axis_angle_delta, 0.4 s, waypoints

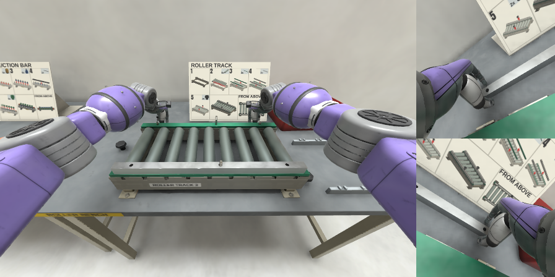R 776 -212 828, 0 0 -100, 100 1 0, 24, tips 15 20 124, 15 74 125, 6 43 74, -10 40 66. L 773 209 828, 0 0 -100, -100 -1 0, 25, tips 15 -19 124, 15 -74 126, 7 -44 74, -10 -40 66. Base. Head 0 39. Camera 202 0 1206, 78 0 -63, 0 -100 0

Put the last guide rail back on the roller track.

right position: 0.0 0.0 -0.9; rotation: 0.89 -0.46 -0.03 0.1; gripper: 2.4; thumb: 0.0 0.0 0.0; index: 0.1 -0.1 0.0; middle: -0.1 0.0 -0.1; ring: 0.0 0.1 -0.1
left position: 0.0 0.0 -0.9; rotation: 0.61 -0.30 -0.74 0.2; thumb: 0.0 0.0 0.0; index: 0.0 0.1 0.0; middle: 0.0 0.0 0.0; ring: 0.0 0.0 0.0
base: 0.0 0.0 0.0
